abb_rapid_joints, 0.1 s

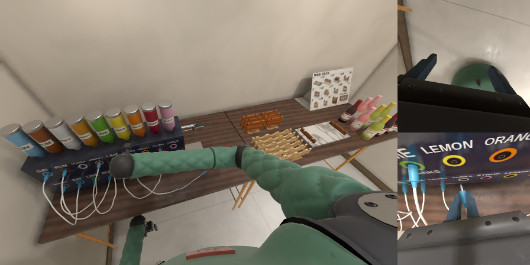R joints 46 14 -78 116 19 -100 76, 580 168 964, 49 8 -87, 15 -99 0, 12. L joints -12 5 -6 80 4 -67 6, 440 243 429, 0 0 -100, 0 -100 0, 110. Torso joints 849. Base. Camera 137 -21 1609, 66 -19 -72, -28 -96 0
T_ROB_R: MoveAbsJ [45.7,13.7,-78.5,116.1,19.4,-100.4,75.8], vmax, fine, tool0;
T_ROB_R: g_MoveTo 12.4;
T_ROB_L: MoveAbsJ [-12.3,5.1,-6.5,80.4,3.8,-67.4,6.0], vmax, fine, tool0;
T_ROB_L: g_MoveTo 110.0;
Set_torso [848.8];
Set_base [0.0,0.0,0.0];

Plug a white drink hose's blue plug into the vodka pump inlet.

T_ROB_R: MoveAbsJ [43.8,12.5,-79.1,112.6,16.4,-100.8,80.2], vmax, fine, tool0;
T_ROB_R: g_MoveTo 0.0;
